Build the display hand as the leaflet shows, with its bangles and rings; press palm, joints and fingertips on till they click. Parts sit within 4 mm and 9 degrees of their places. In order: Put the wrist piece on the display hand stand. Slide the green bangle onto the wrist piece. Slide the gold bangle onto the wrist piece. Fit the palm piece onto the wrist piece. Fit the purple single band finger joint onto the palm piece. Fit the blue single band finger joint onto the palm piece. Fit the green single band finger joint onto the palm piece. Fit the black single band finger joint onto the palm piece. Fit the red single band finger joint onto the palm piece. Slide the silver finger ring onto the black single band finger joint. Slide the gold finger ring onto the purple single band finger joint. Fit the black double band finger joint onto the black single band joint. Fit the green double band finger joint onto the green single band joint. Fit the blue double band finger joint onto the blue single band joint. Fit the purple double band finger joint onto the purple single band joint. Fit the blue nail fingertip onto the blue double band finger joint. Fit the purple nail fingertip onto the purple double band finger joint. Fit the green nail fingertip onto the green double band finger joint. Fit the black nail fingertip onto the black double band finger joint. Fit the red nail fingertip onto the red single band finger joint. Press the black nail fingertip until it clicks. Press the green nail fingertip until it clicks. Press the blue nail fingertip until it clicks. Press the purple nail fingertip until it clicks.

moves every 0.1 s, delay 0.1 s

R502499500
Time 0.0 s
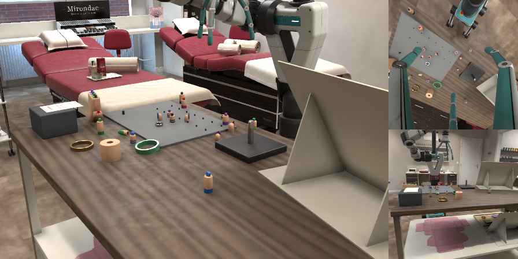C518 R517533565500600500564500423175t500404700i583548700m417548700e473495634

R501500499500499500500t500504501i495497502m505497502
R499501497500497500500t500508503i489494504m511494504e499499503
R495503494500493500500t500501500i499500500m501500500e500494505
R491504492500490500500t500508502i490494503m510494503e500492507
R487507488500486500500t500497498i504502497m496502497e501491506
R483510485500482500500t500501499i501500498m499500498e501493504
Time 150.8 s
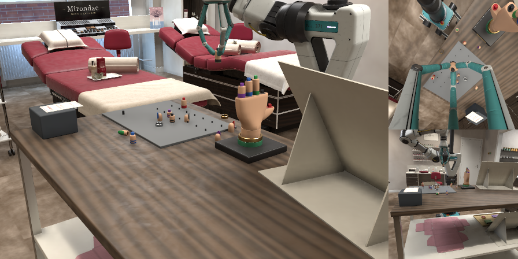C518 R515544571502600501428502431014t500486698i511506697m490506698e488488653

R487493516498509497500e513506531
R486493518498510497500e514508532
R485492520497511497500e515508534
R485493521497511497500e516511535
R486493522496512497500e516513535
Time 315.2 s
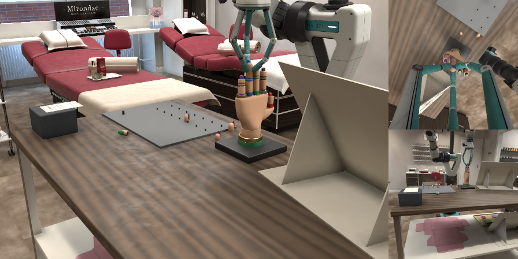C518 R534546512499600500581501559010t500488697i510505697m491504697e495473591

hold
R501505500
hold
hold
Rt501510497i487489494m510496497
hold
hold
Rt501510497i485489493
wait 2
R501503500500499500500t501510497i487489494
R501502500500498500500e500500501
R501501500500497500500
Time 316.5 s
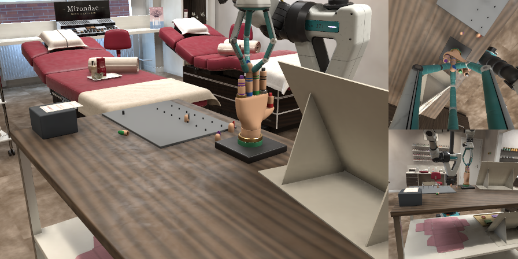C518 R534546512499600500581501559010t500488697i510505697m491504697e495473592

R501500500501497500500t501510497i485489493m511496496
R501500500501497500500
R501499500500497500500
hold
Rt501510497i486488494
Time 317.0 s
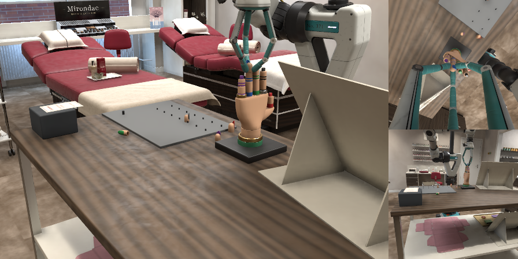C518 R533546512499600500578501563010t500488698i510505697m491504697e495473592

hold
Rt501510497i485488493m511497496
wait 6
R501499500
hold
R501498500
hold
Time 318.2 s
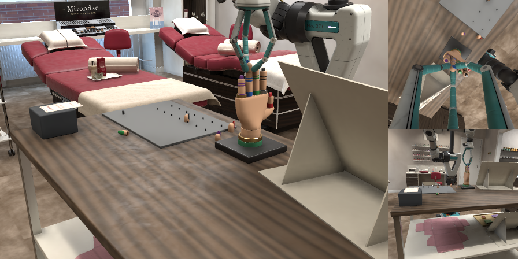C518 R533546512499600500578501563010t500487698i510505697m491504697e495473592

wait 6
R502498500
hold
hold
hold
R501497500
hold
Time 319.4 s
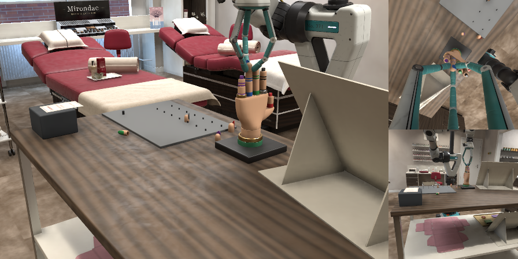C518 R533546512499600500578501563010t500487698i510505698m491505697e495473592

hold
R502498500t501510496i486487492m511497496
hold
hold
hold
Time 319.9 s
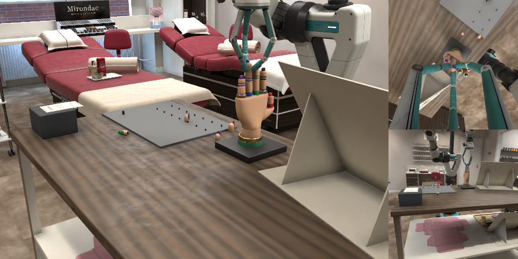C518 R533546512499600500578501563010t500487698i511505697m491505697e495473592

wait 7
R502499500
R502500500
R502502500t501510497i485488492m511496496
R502503500
R502504500t501510497i485489493
R501505500
hold
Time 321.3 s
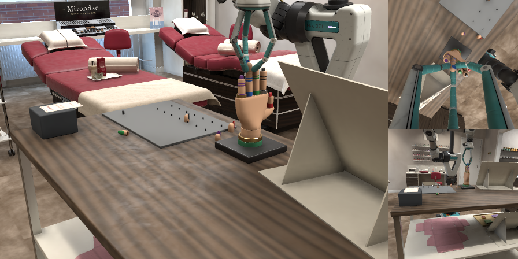C518 R534546512499600500578501563010t500487697i511505697m492505697e495473592

R501504500
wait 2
R501503500
R502501500
R501500500
R501499500
Rt501510497i486490494
hold
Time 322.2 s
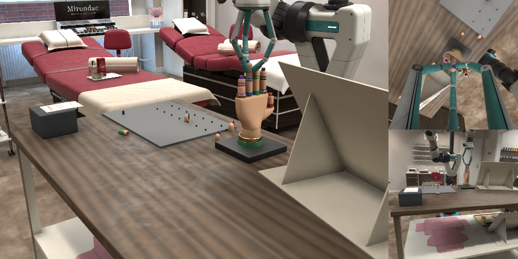C518 R533546512499600500578501563010t500487697i511505697m492505697e495473592

Rt501510497i484489493
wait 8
Rt501507498i488492495m508496498
Rt500502499i496497498m503499499
Rt500499500i501500500m499500500
Rt500499500i501500500m499501500
R501500500
R500500500
Rt500498500i502501500m498501500
Rt500497500
R501499500t500498500
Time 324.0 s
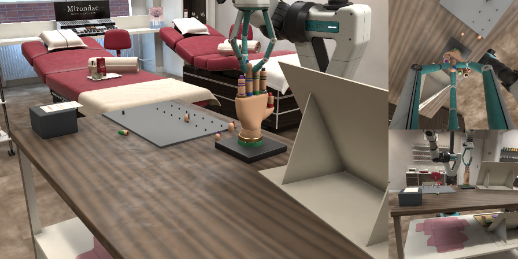C518 R533547512499600500578501563017t500484698i514507698m488506697e495473592

Rt500501500
Rt500499500i502501500m498502500
R502498500t500496501i504503501m495503501
R502497500t500495501i504503501m494504501
Rt500496501i503503501m495503501
Ri502502501m497502501
Rt500498501
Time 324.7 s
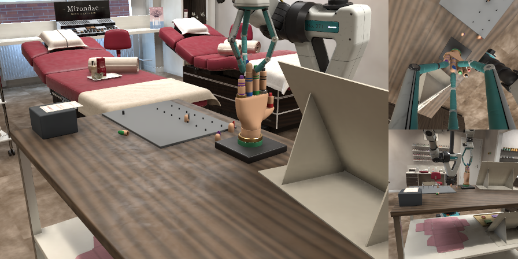C518 R533546512499600500578501563031t500478699i519511699m481511699e495473592

hold
hold
R502495500
R502490500
R502481500
R501476500
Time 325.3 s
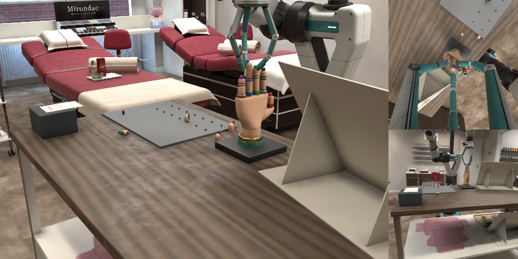C518 R533543512499600500578501563033t500477700i519511699m480511699e496472592

R501476499500502500500
R500479501500504500500
R497480505500508500500
R491480512500512500500
R482488522500516500500e495495528
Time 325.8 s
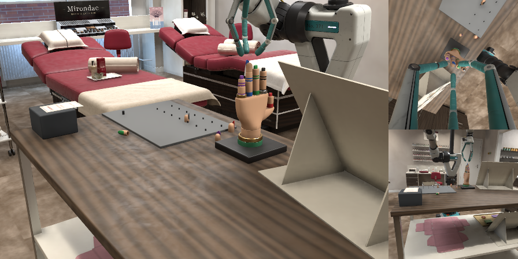C518 R531533513499600500583501556033t500477700i519511699m480511699e497468595

R474501531500519500500
R471518533500522500500
R474530531500523500500
R480541523501523500500
R485547517501522500500
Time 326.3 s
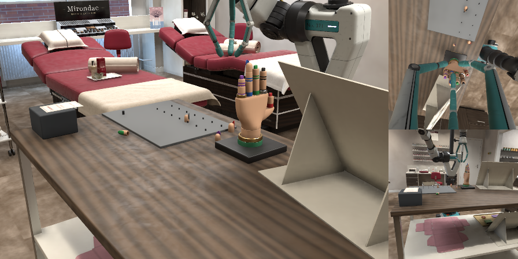C518 R519542526500600500596501526033t500477700i519511699m480511699e491471611

R490551513500522500500e489516514
R492553511500522500500t500501500
R494552509500522500500
R496551506500522500500
R498550504499521500500
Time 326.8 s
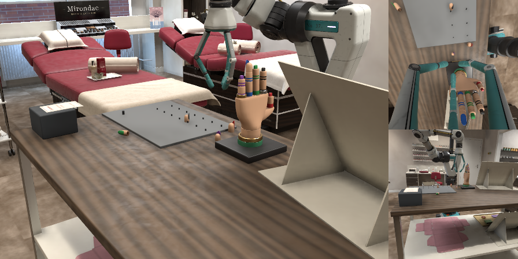C518 R515565531500600500600500492032t500478700i519511699m480511699e487478614

R499547504499520500500
R500541503499518500500e494512497
R501535502500515500500
R501527500500510500500
R501522500500506500500
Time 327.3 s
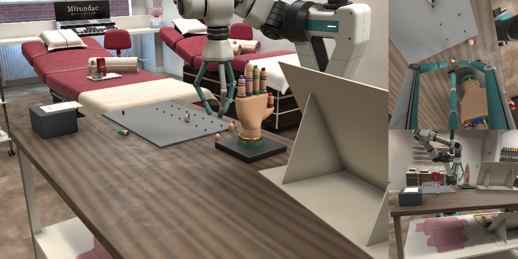C518 R514584532500600500594500467032t500478700i519511699m480511699e484484611

R501521499
R502524500
R502525499
R501522500
R501518500
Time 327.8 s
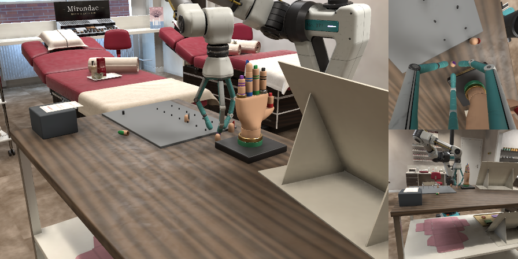C518 R514594532500600500594500465032t500478700i519511699m480511699e483488608

R501514499
R502510499
R501506499
hold
R501500500500501500500
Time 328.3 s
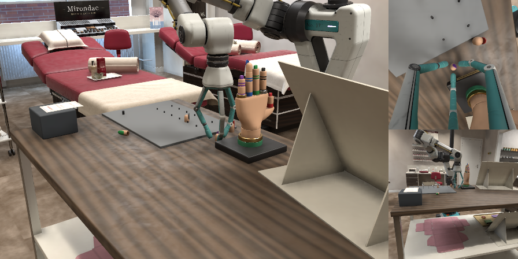C518 R514599532500600500594500465032t500478700i519511699m480511699e482490607

hold
hold
R502499500
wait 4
R502500500t500503500i498499500m501499500
R502501500t500502499m502499499
Rt500507498i491495498m508495498
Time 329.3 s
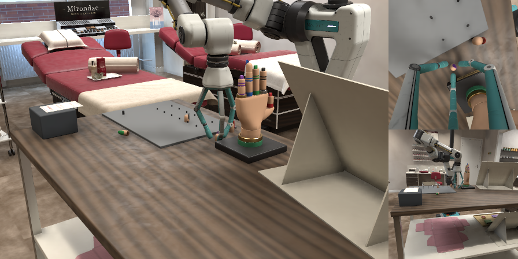C518 R514599532500600500593500464030t500480700i518510699m481511699e482491607

Rt500503500i497498500m503498500
Rt500502501m502499501
Rt500501500i497499500m502499500
Rt500508497i489494496m510494497
Rt500502501i499500501m502499501
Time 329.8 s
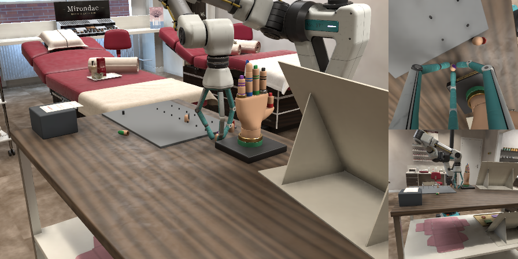C518 R514600532500600500593500464017t500484699i512507699m487508698e482491607

Rt500502500i498499500m502499500
Rt500508497i491494496m509495496
Rt500510496i487492495m512493495
Ri489493495
Rt500510496i486492494m514492494
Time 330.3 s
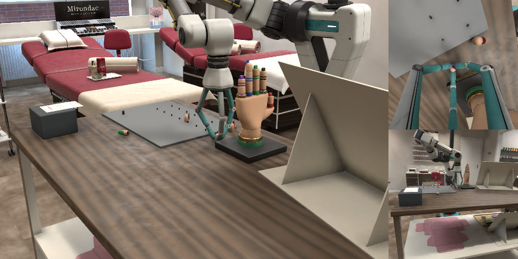C518 R514600532500600500593500464011t500488698i510506698m489506698e482491607

Rt500511496m515491494
hold
Ri486491494
hold
hold
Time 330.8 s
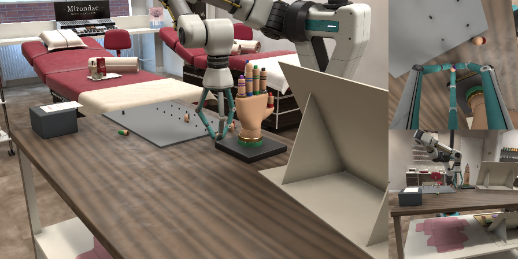C518 R514600532500600500593500464011t500488698i509506698m489505698e482491607

Rm516493494
hold
hold
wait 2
R502495500
R502490500
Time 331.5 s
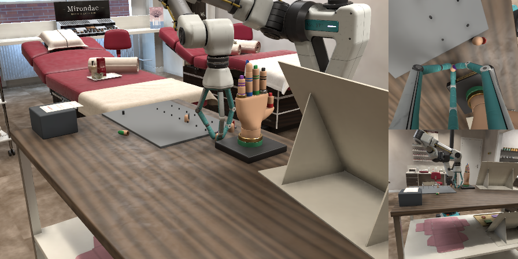C518 R514600532500600500593500464011t500488698i510506698m490506698e482491607

R502482500
R501476500e504489509
R500477500500498501500
R501480501500495501500
R501479501500490500500
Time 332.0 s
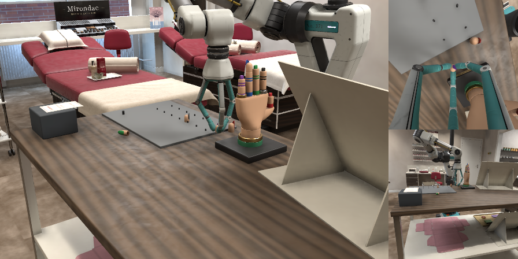C518 R514592532500600499594500465011t500488698i510506698m490506698e483486609

R501473500499487500500
R501465499499483500500
R501460498499480501500
R503457497499478500500
R503456495499477500500
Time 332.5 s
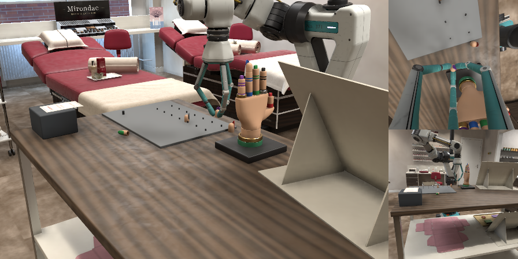C518 R514578532500600498599500489011t500488698i510506698m490506698e485483614

R505456494499477500500e505490505
R505455492499477500500
R506455491499477500500i486492494m516493493
R505455489499477500500
R504456488499477500500
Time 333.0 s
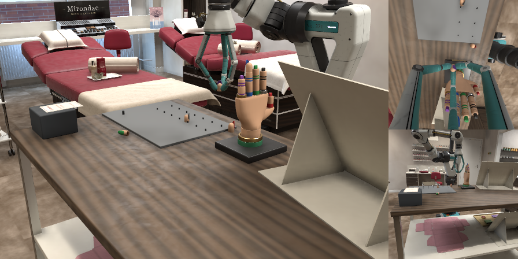C518 R516558528501600496597500524011t500488697i510506698m490506698e487478615

R504456486499477500500
R507458484499477500500e506490489
R509460482499478500500
R512466481499480500500
R514473481499482499500
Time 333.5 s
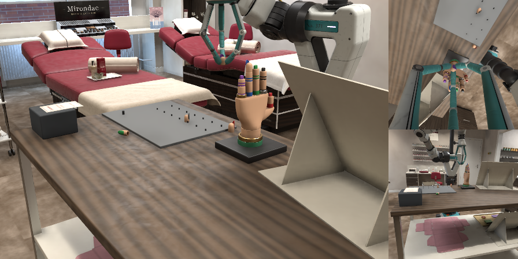C518 R518540522503600495583500556010t500488697i510506698m490506697e490474609

R513482483500486499500
R512489484500489500500
R513495482
R515500479499497500500
R515508479
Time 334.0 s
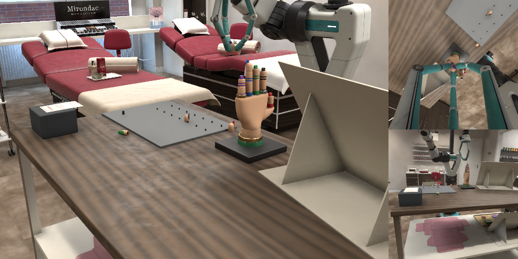C518 R524534514505600496571500570010t500488697i510506698m490506697e493472599

R513515483
R508519490
R505520495
R502518498e497505500
R502515500
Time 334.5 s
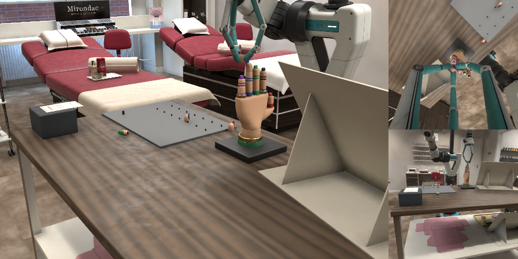C518 R527541508505600495571500571010t500488697i510506698m490506697e493475595

R502510500
R502506500
hold
hold
hold
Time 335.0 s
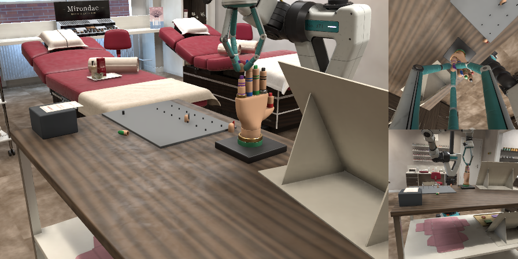C518 R527545508505600495571500571010t500488697i510506698m490506697e492475595

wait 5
R502500500
R502501500501501500500
R503503500
R503504499502502500500
R504504499
R503503500502501500500t500510497i486493495m516493493
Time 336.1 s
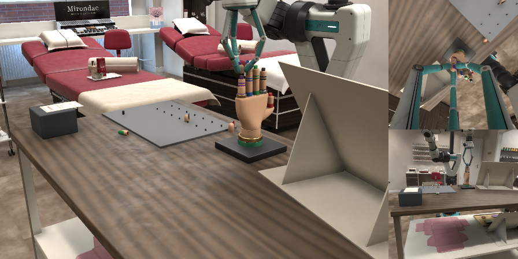C518 R528546508505600497572499570010t500488697i510506698m490506697e493476594

hold
R502501500
Rt500507498i487494496m513494495
R502501500t500505499i490496497m510496496
R501501500
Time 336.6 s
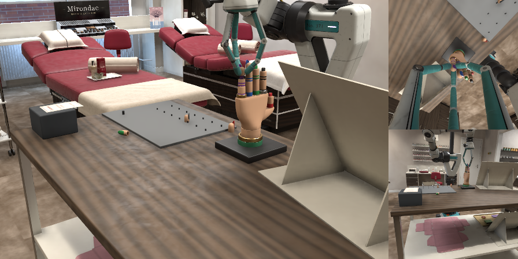C518 R528547508505600498572498569011t500488698i511506699m491506697e493476593

R501502500
R502502500m510495496
R502503500
R502504500t500506498i489495496m511495496
R501504500t500508497i487494495m513494495
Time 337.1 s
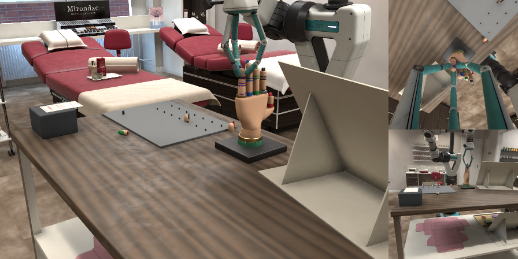C518 R528548508505600498572498569011t500488698i511507699m491506697e492476593

R501505500t500509497i485493494m514493494
R501505500t500509497i484492494m515492494
R502505500
R502506500
R502506500
